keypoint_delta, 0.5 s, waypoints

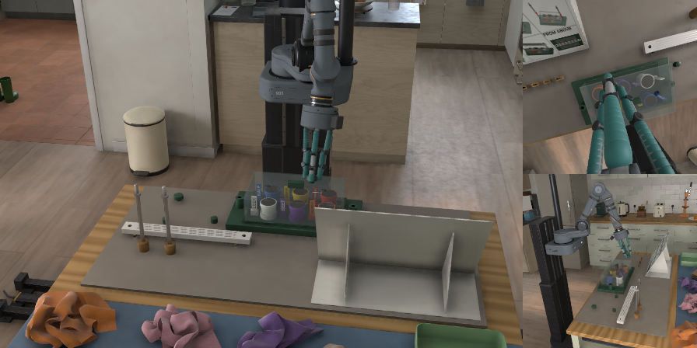R 126 935 1686, -12 94 -31, -93 -22 -30, 31. Base. Camera 1141, -1 48 88, 100 2 0

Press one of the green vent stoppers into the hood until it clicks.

R503496522500506547510516547 B500500500
